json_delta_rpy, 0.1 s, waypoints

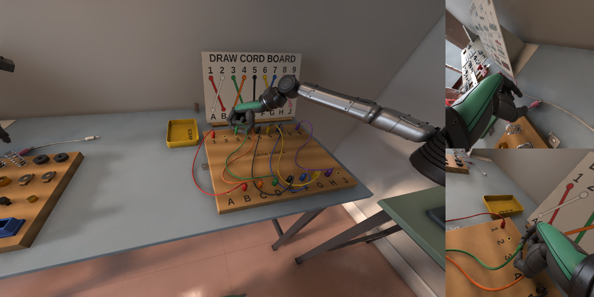R 632 -167 838, -16 26 -95, 76 65 5, 2, tips 17 34 107, 18 56 109, 7 45 63, -10 43 56, -22 42 51. L 640 511 875, 1 0 -100, -36 -93 0, 12, tips 15 -28 124, 15 -66 125, 7 -44 74, -10 -40 66, -21 -39 60. Base. Camera 214 -18 1166, 71 -18 -68, -19 -98 6

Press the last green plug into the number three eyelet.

{"right": {"position": {"x": 0.3, "y": -0.2, "z": -1.3}, "rotation": {"roll": 0.0, "pitch": 0.1, "yaw": 0.0}, "grip": 0.00, "thumb": {"thumb_x": 1.5, "thumb_y": 12.0, "thumb_z": -6.2}, "index": {"index_x": 3.1, "index_y": -12.9, "index_z": -7.4}, "ring": {"ring_x": -0.1, "ring_y": 0.2, "ring_z": -0.2}, "little": {"little_x": 0.6, "little_y": -0.7, "little_z": 0.1}}, "left": {"position": {"x": 0.2, "y": -0.9, "z": -0.6}, "rotation": {"roll": 0.1, "pitch": -0.1, "yaw": -0.1}, "thumb": {"thumb_x": 0.1, "thumb_y": 0.1, "thumb_z": 0.0}, "index": {"index_x": -0.1, "index_y": 0.3, "index_z": -0.1}, "middle": {"middle_x": -0.1, "middle_y": 0.4, "middle_z": -0.3}, "ring": {"ring_x": -0.1, "ring_y": 0.0, "ring_z": 0.1}, "little": {"little_x": 0.3, "little_y": 0.0, "little_z": 0.1}}, "base": {"forward": 0.2, "left": 0.1, "turn_left": 0.0}}
